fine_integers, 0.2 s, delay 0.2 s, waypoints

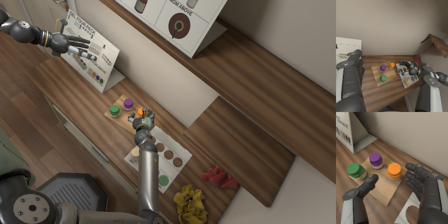R 612 -33 128, 54 60 -59, 75 -66 1, 62, tips 0 -41 145, 23 39 146, 0 39 147, -23 40 147. L 530 235 410, 75 -47 -46, -28 -86 42, 126, tips 0 76 145, 23 -74 147, 0 -74 147, -23 -74 147. Base. Camera 214 -388 1105, 46 24 -86, 69 -70 17
61218,-3328,12794,-22914,-10388,-11671,6236,0,-4073,14458,2303,3895,14639,0,3933,14670,-2303,3988,14694,52983,23547,41040,23103,-704,12153,12610,0,7575,14486,2303,-7407,14654,0,-7407,14654,-2303,-7407,14654,0,0,0

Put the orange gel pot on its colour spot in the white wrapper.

64357,-508,12711,-22960,-10566,-11608,6306,0,-4078,14449,2303,3921,14638,0,3967,14672,-2303,3952,14691,53025,23615,40982,23069,-761,12128,12610,0,7576,14485,2303,-7410,14652,0,-7410,14652,-2303,-7410,14652,52,-42,-5
